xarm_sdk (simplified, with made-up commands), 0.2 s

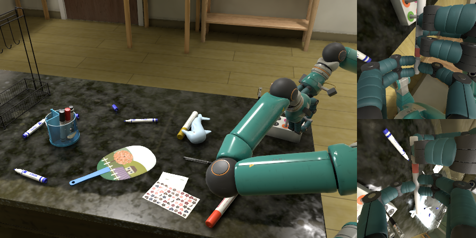R 505 5 626, 1 71 -71, 0 71 71, 3, tips 0 -10 129, 12 10 130, -12 10 130. L 450 -2 625, 0 -71 -71, 0 -71 71, 4, tips 0 11 128, 12 -10 129, -12 -9 129. Base. Camera -35 905 1277, 65 -51 -57, -62 -79 0
right.set_servo_cartesian([505.3, 5.1, 626.5, 134.9, 0.3, 179.8])
right.set_gripper_position(19)
right.move_thumb(0.0, -10.4, 128.7)
right.move_index(11.5, 9.6, 129.9)
right.move_middle(-11.5, 9.5, 129.8)
left.set_servo_cartesian([450.2, -2.5, 624.9, 135.1, 0.3, -0.1])
left.set_gripper_position(24)
left.move_thumb(0.0, 11.1, 127.8)
left.move_index(11.5, -9.5, 129.1)
left.move_middle(-11.5, -9.5, 129.0)
base.move(0.0, 0.0, 0.0)

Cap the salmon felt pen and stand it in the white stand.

right.set_servo_cartesian([500.3, 5.2, 626.5, 134.9, 0.3, 179.9])
right.set_gripper_position(0)
right.move_thumb(0.0, 3.3, 119.3)
right.move_index(11.5, -1.9, 123.1)
right.move_middle(-11.5, -1.7, 123.1)
left.set_servo_cartesian([450.4, -2.2, 625.1, 135.1, 0.3, -0.1])
left.set_gripper_position(0)
left.move_thumb(0.0, -0.6, 119.5)
left.move_index(11.5, 0.7, 123.0)
left.move_middle(-11.5, 0.8, 123.0)
base.move(0.1, -0.1, 0.0)
